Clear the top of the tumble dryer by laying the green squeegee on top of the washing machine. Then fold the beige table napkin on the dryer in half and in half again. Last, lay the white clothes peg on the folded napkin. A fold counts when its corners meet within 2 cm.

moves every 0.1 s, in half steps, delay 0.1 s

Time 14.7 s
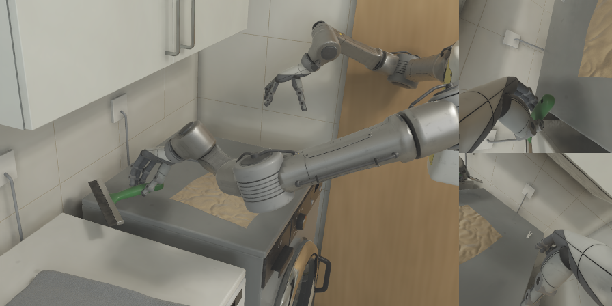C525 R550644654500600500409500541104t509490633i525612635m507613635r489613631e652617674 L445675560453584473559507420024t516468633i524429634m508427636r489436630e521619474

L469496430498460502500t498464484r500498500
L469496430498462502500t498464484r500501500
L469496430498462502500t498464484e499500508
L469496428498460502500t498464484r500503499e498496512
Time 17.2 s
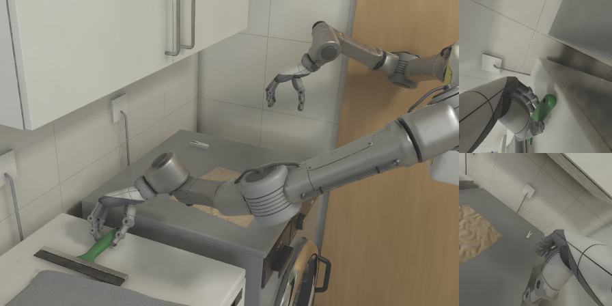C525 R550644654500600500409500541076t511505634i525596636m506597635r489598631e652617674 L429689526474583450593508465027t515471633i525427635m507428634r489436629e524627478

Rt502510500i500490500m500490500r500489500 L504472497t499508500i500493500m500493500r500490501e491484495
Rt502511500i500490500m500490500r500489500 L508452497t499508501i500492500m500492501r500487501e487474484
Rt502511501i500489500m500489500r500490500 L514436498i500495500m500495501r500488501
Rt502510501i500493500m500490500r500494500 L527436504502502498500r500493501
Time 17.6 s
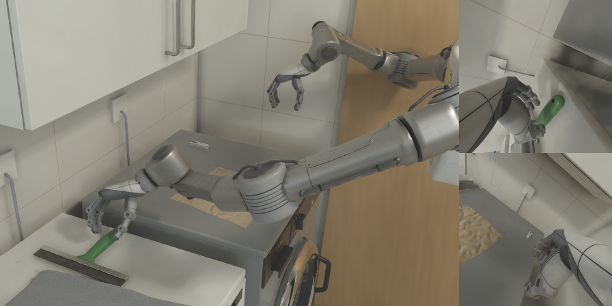C525 R550644654500600500409500541049t513518634i525583636m506583635r489584631e652617674 L430681526474583450593508465042t514478634i525419635m507420635r489423630e522622474

Rt500502500i500495500m500495500r500495500 L555452516509504491500i499501500
Rt500502500i500496500m500497500r500496500 L583474526514506486500r500498501
Rt500503499 L603490535516506483500r500499500
Rt501514497i499493498m500496499r500498500 L609498538516506483500e510512470
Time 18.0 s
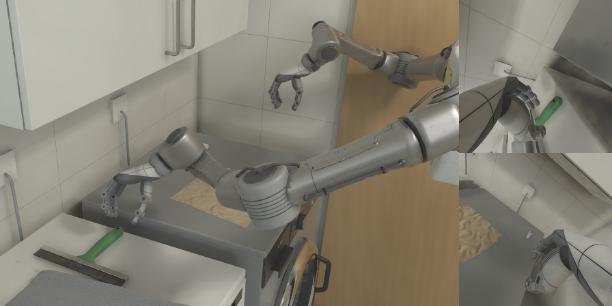C525 R550644654500600500409500541038t514523634i525577636m506577635r489578631e652617674 L445675531478588458592504461043t514479634i524420635m507420635r489419631e523622464

Rt500502500i500499500m500499500 L611502539517506481500e510514476
Ri500501500 L611504539517506481500e511518482
L609502540517506481500
Rm500501500 L611504539517506481500
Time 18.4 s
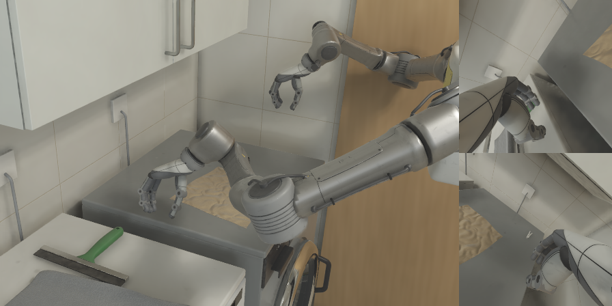C525 R550644654500600500409500541034t514526634i524576635m506576635r489577631e652617674 L468675540487594470590499457043t514479634i524420635m507420635r489419631e525625459

L611504539517508481500
L611504539517508481500
L611504537517506481500
L609502540517506481500e517528503
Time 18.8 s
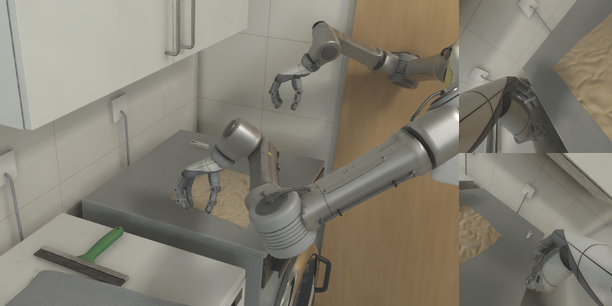C525 R550644654500600500409500541035t514525634i525576635m506577635r489577631e652617674 L494676549499599484587493451043t514479634i524420635m507420635r489419631e530632457

L607504538516508483500e515526508
L601504537516506483500
L579504528512504486500
L555500518509504491500
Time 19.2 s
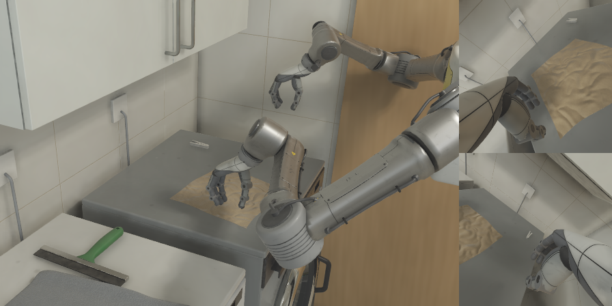C525 R550644654500600500409500541035t514525634i525576635m506577635r489577631e652617674 L511677556507599492584490447043t514479634i524420635m507420635r489419631e533638458

L530500508
hold
hold
hold
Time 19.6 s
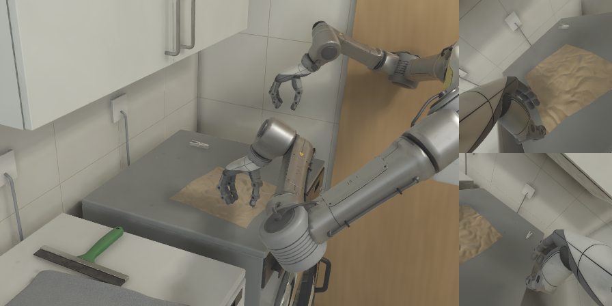C525 R550644654500600500409500541035t514525634i525576635m506577635r489577631e652617674 L515677558509599494584489446043t514479634i524420635m507420635r489419631e534639459

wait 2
R501496496 L500500500
R503496495
R503496495
hold
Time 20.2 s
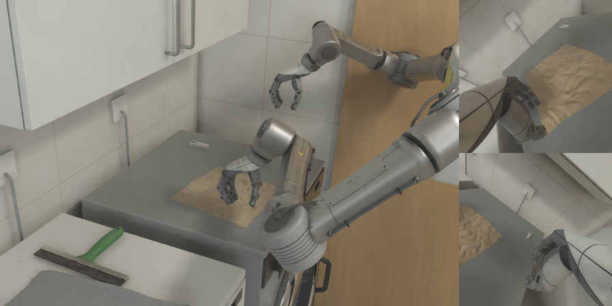C525 R551644654500600500409500541035t514525634i525576635m506577635r489577631e652617674 L514677558509599494584489446043t514479634i524420635m507420635r489419631e534639459

hold
hold
R499500492498500500500
R497504480492498501500
R494508464484498504500e497508496
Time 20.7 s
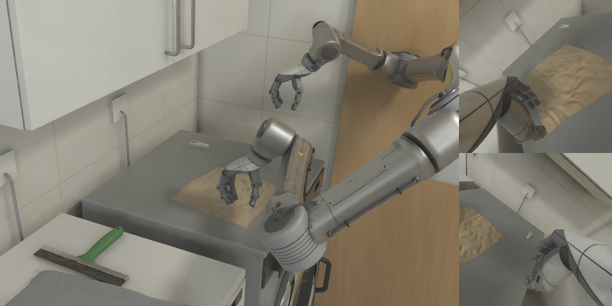C525 R550644652500600498409501540035t514525634i525576635m506577635r489577631e652618673 L514677558509599494584489446043t514479634i524420635m507420635r489419631e534639459

R493514444475498506500e499510496
R493518426465498508500e499514494
R492520408455498507500e499522492
R491514392442502507500e498526490
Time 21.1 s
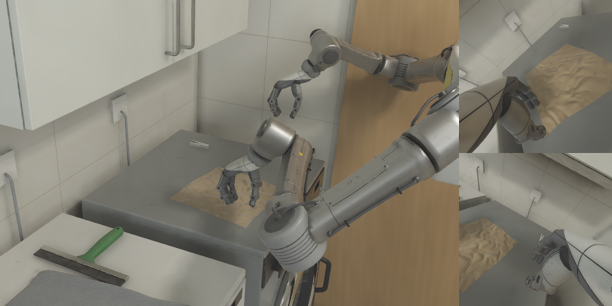C525 R548648638496597475408506538035t514525634i524576635m506577635r489577631e652620672 L514677558509599494584489446043t514479634i524420635m507420635r489419631e534639459

R493508380432504507500e500530486
R494496371420508504500e501534484
R496482369409514500500e501536482
R495468377397520492500e503540481
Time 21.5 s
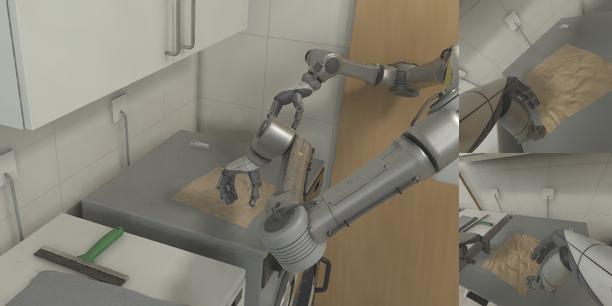C525 R546646610490570429410524536035t514525634i524576635m506577635r489577631e653626670 L514677558509599494584489446043t514479634i524420635m507420635r489419631e534639459

R491454390388528485500e505544477
R483446414381534476500e508546474
R471444444373542467500e510548470
R456450478366548456500e510548470
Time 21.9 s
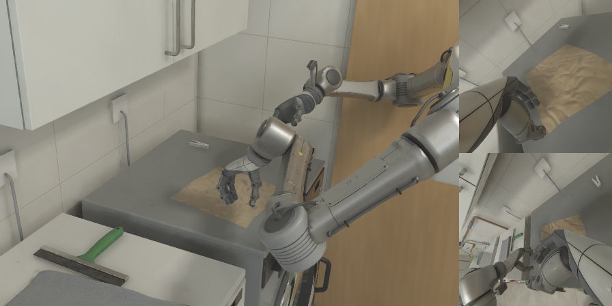C525 R540631591471489405427567515035t514525634i524576635m506577635r489577631e654634665 L514677558509599494584489446043t514479634i524420635m507420635r489419631e534639459

R444466515358556445500e507548469
R432490547354560434500e501544469
R430516568353560428500e494536475
R436534573355558425500e485524480
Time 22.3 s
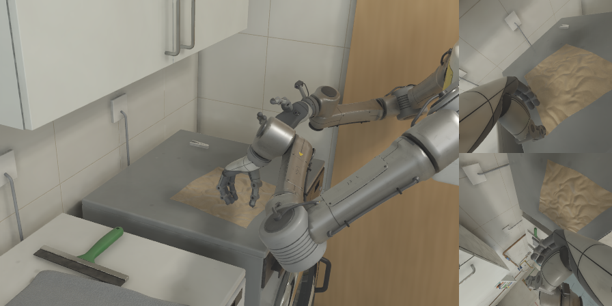C525 R527627601429444457456583465035t514525634i524576635m506577635r489577631e654642660 L514677558509599494584489446043t514479634i524420635m507420635r489419631e534639459

R447544565364554430500e476512488
R458544553370550435500e467502495
R470542539376548442500e460492500
R482540525383546447500e456486505
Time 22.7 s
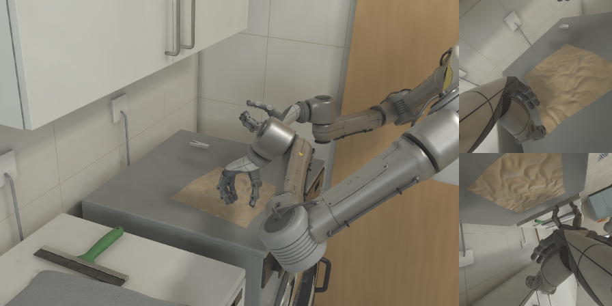C525 R516638616407479529465541416035t514525634i524576635m506577635r489577631e649643658 L514677558509599494584489446043t514479634i524420635m507420635r489419631e534639459

R490538512387546453500e455482507
R500540500392546454500e455480507 L502498500
R509540491398548457500e454478505
R518540483404550458500e456478505
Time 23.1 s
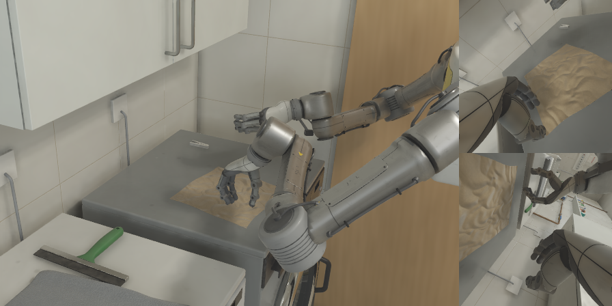C525 R516649618424541551441490420035t514525634i524576635m506577635r489577631e640640660 L514677558509599494584489446043t514479634i524420635m507420635r489419631e534639459

R523540476411552459500e456478505
R530538473419554462500e458476503
R534534472428556465500e462476502
R538528474436556465500e464476502
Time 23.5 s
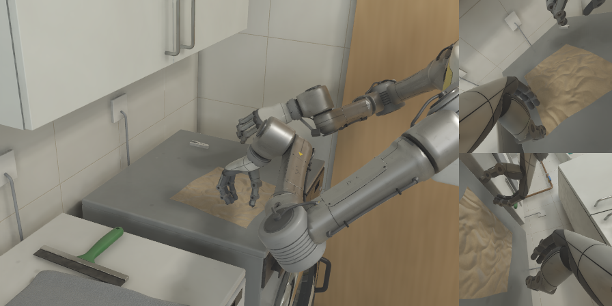C525 R523659613458584535412473461035t514525634i524576635m506577635r489577631e633635660 L514677558509599494584489446043t514479634i524420635m507420635r489419631e534639459

R540526473444556466500e464478502
R541522477453554471500e466478501
R541518479461554474500e468480501
R540514486470550476500e470480501
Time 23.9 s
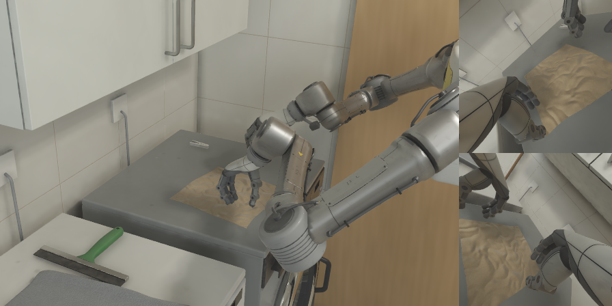C525 R532666607488598513401487506035t514525634i524576635m506577635r489577631e627631661 L514677558509599494584489446043t514479634i524420635m507420635r489419631e534639459

R538510486476546477500e472480500
R537506490481544481500e476482500
R533504493485538484500e480484499
R530504495490534487500e482486499
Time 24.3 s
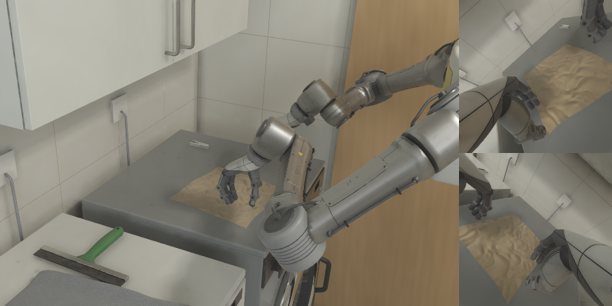C525 R541668604504600498408505540035t514525634i524576635m506577635r489577631e623628661 L514677558509599494584489446043t514479634i524420635m507420635r489419631e534639459

R524502498494528489500e484488500
R520500497496522490500e484490499
R516498498497516494500e488492498
R510498498499510496500e494496499
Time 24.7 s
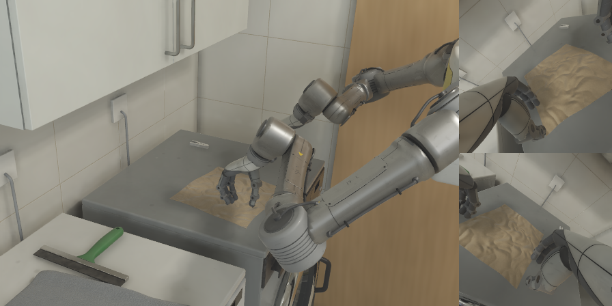C525 R544668604509599494415510552035t514525634i524576635m506577635r489577631e620626661 L514677558509599494584489446043t514479634i524420635m507420635r489419631e534639459

R506500499500506498500e496498499
hold
R502498500
hold
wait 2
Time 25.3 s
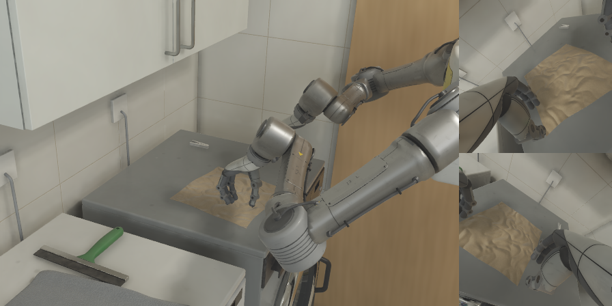C525 R545668604509599494417511554035t514525634i524576635m506577635r489577631e620626661 L514677558509599494584489446043t514479634i524420635m507420635r489419631e534639459

hold
hold
R502500500
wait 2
R502498500
R502500500 L502500498500500498500t500499500m500501500r500501500
R503514495498498498500 L506506497499500496500t501496500i500503500m500503500r500503500
R505534491497498494500 L512516496497500494500t501490499i500505500
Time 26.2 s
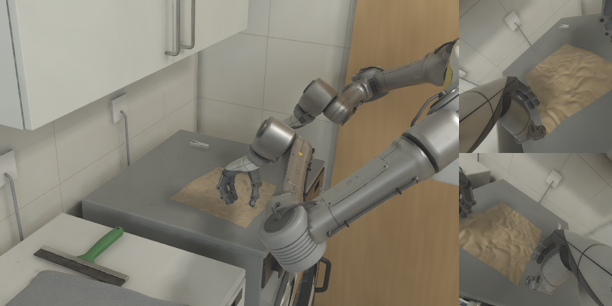C525 R545669604509599494417511554035t514525634i524576635m506577635r489577631e620626661 L514677558510599494583488446042t514479634i524421635m507421635r489420631e534639459

R508552489495498493500 L516524496495500493500t500500501i500499500m500501500r500501500
R508560487495500493500 L517530493495498493500t500501500i500499500r500501500
R508560487495500493500 L517530493495498493500t500502500i501500500m500501500
R508552489495498493500 L516528496495500493500i500502500
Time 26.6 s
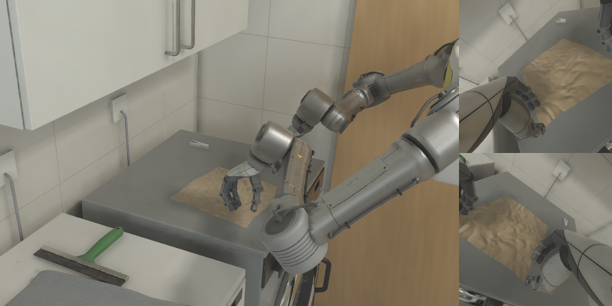C525 R546680602515598490417518553035t514525634i524576635m506577635r489577631e622632658 L518683557515598491583482447038t514476634i524422635m507422635r489422631e536642459

R505538493 L510522496
R503528495500500498500e499508496 L504518497500500498500
R504522497 L502518500
R502518500 L502518500
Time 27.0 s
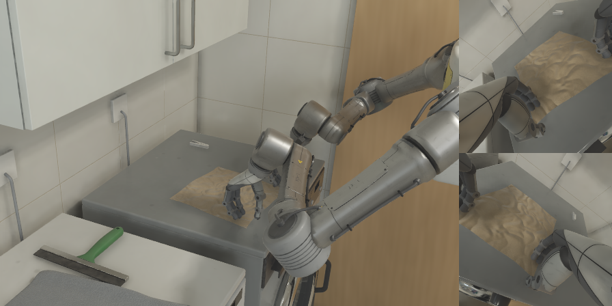C525 R547688601518598489417521552035t514525634i524576635m506577635r489577631e622634657 L519688556518598489583479448035t514475634i524424635m507424635r489423631e537643460

R502510500 L502512500
hold
R502500500 L504502497
hold
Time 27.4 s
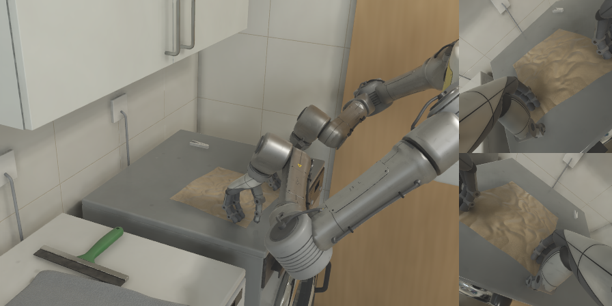C525 R547690601518598489417521552035t514525634i524576635m506577635r489577631e623635656 L519690556518598489583479448035t514475634i524424635m507424635r489423631e538644459

Ri501501501
Li501499501
R508500497 L510502496500498500500i501498501
R517502491500496500500i500502500 L523502490500496500500
R528504487500494500500i500502500 L538504484500494500500e511508490
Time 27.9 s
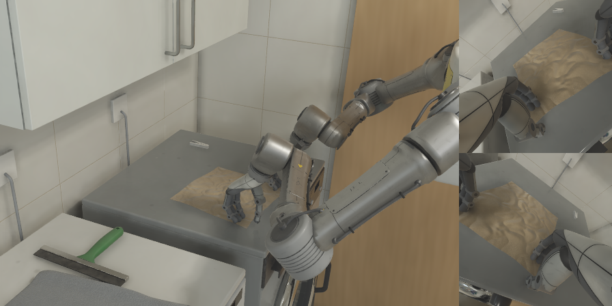C525 R548690600517598489417520552035t514525634i525576636m506577635r489577631e623635657 L521690556517598490583480449035t514475634i525424635m507424635r489423631e538645459

R536504486500492500500 L547504478498494500500
R540502486500492500500 L551504476498492498500
R540502484500492500500 L551504478500492500500
R540504484503492504500 L553506478501492504500
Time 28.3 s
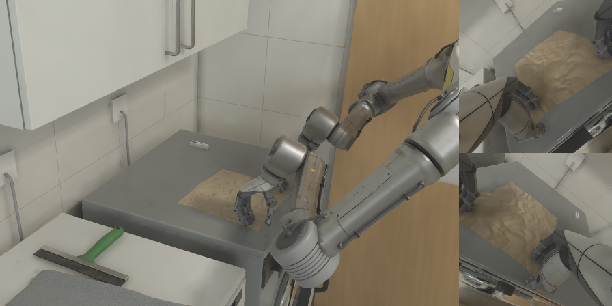C525 R555690597517598490414519547036t514525634i525577635m506577635r489577631e628636658 L530690552517598492586481453035t514475634i525423635m507424635r489423631e542648455

R542506483505492509500 L555506475504494510500
R544506483508492515500e531514501 L557508475506494515500
R546508483509492519500e535516501 L557508475507492519500
R540508484509494517500 L553508478507492517500
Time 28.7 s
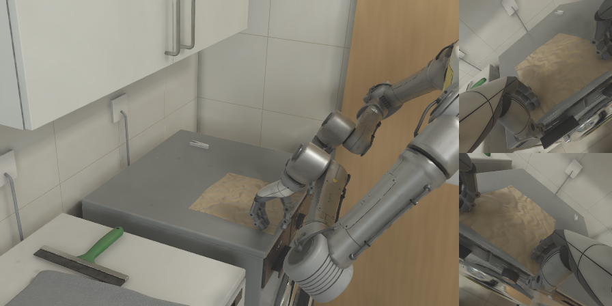C525 R562690595509600496411510544036t514525634i525578636m506577635r489577631e634639658 L539690548509600496589490456036t514475634i525423636m507424635r489423631e550654451

R532506487506496513500 L542508481506494513500i499500500
R523504490506496511500i500499500 L528506487504496512500e519510489
R513502494506498511500 L515504494504498512500
R507500495506500515500i499498500 L508500497506500515500i500502500
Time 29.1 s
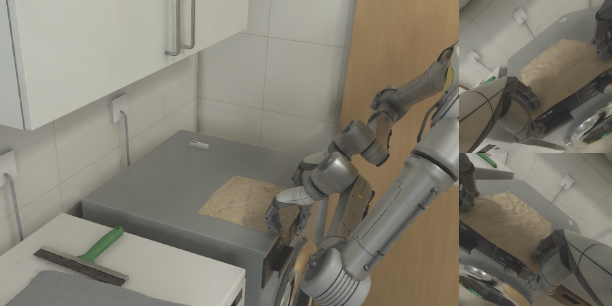C525 R567691593498600501409498541036t514525634i525578636m506577635r489577631e639642657 L546691545498600501591502459036t514475634i525421636m507424635r489423631e555657448

R505498495510500525500 L508498497510500525500i500502500
R509500495515500532500i500499500 L507500495513500532500
R510504496516500536500e526522488 L509506495516500536500
R508510497516500536500e524520488 L508510497518500536500
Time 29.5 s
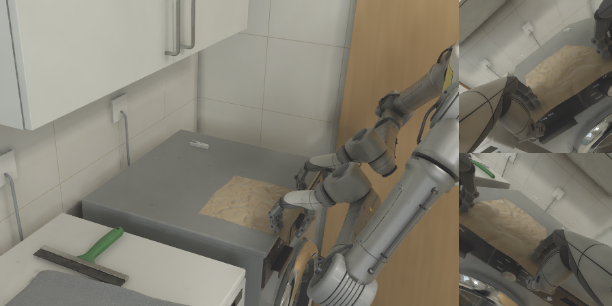C525 R568691593481598509411479540035t514525634i525576636m506577635r489577631e644647655 L546691545480598509589522460035t514475634i524423636m507424635r489423631e560659444

R506512497516500536500e522520486 L506512497518500536500
R504512497516500538500e520522485 L504512497516500536500e518506487
R504512497518500538500 L502512498516500538500e513506492
R500512500518500536500 L500512500516500536500e512506498
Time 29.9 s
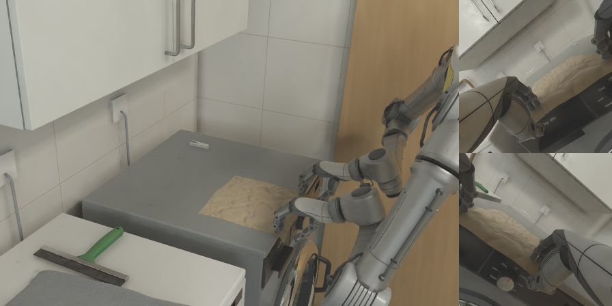C525 R567693593456588520420452536035t514525634i525576636m506577635r489577631e648651651 L546693545456588519580548464035t514475634i524423636m507424635r489423631e564661442

R496512501515500534500 L496512501515500534500e510506502
R492512503513498532500 L492510503515500532500e505506505
R490508504512498526500 L491508505513502528500
R490504504509500519500 L491506505509502519500
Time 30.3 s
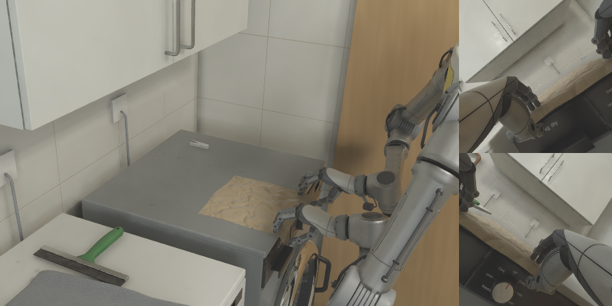C525 R565695594437572528434431529035t514525634i525576636m506577635r489577631e648654648 L544695546436572528566570471035t514475634i524423636m507424635r489423631e566662443

R494502503504500510500 L494502503505500509500
R500500500501500504500
R502498500 L502500498
hold
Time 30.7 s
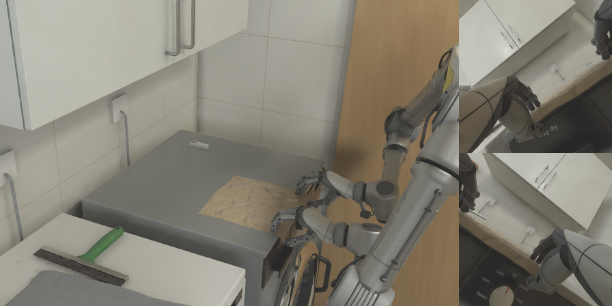C525 R564695594432567530439426527035t514525634i525576636m506577635r489577631e648655648 L543695547432567531561575473035t514475634i524423636m507424635r489423631e566663443

Rt501503500i500496500m500497500r500497500 L502498498t500499500i500504499m500503500r500503500
R502496500t501505500i500494500m500495500r500495500 L504494497t500497501i500506500m500505501r500505500
R504492497t501505500i500494500r500495500 L504492497m500505500
R506490497t501504500i500494500m500495500r500495500 L506492497t501496500i500504500m500505500r500505500
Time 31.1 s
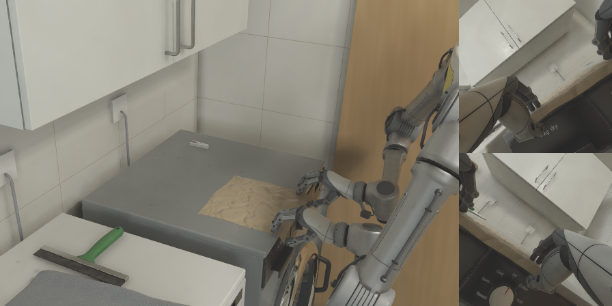C525 R564695594432567530439426527028t515529634i525572636m506573635r489573631e648655648 L543695546432567531561574473030t515473634i524428635m507427636r489426631e566662443

R506490497t501504500i500494500m500495500r500495500 L506492497t501495500i500506500m500506500r500505500
R506492497t501504500i500494500m500495500r500495500 L506490497t501495500m500505500r500505500
R506492497t501504500i500494500m500495500r500495500 L506490497t501496500i500505500m500506500r500505500
R506492497t501504500i500494500m500495500r500495500 L506492497t501495500i500506500m500506500r500505500
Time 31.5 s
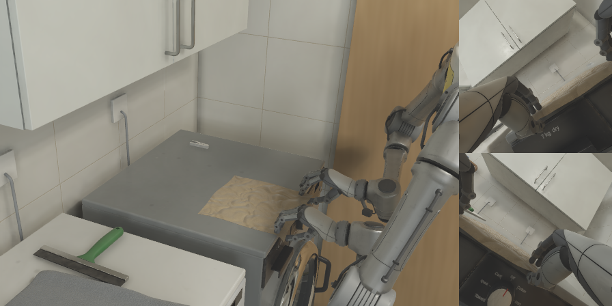C525 R565693594432567530439426527016t516533634i525564636m506567635r489567631e649655648 L544693546432567531561574473018t515468634i524434636m507434636r489432631e566662442

R506492499t501504500i500494499m500495500r500495500 L506492497t501495500i500506500m500506500r500505500
R506492497t501504500i500493499m500495500r500495500 L506492499t501495500i500506500m500506500r500505500
R506490497t501504500i500494500m500495500r500495500 L506490499t501495500i500506500m500506500r500505500
R506490497t501504500m500495500r500495500 L506490497t501495500i500506500m500506500r500505500
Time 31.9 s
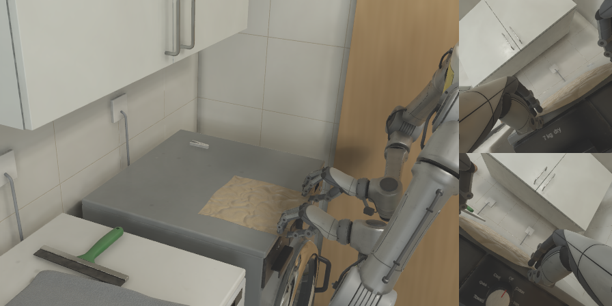C525 R566692593432567530439426527004t517538634i525557635m506561635r489561631e649655648 L545692546432567531561574473005t516462634i525441636m507441636r489439631e566662442

R506492499t501504500i500495499m500495500r500495500 L504492497t501496500i500507499m500506500r500505500
R502494500t501504500m500495500r500495500 L502494498t501495500m500505499r500505500
R500494500t501505500m500495500r500494500 L500494500t501494500r500505500
R498494500t501506500m500495500 L498496500t501496499r500504500
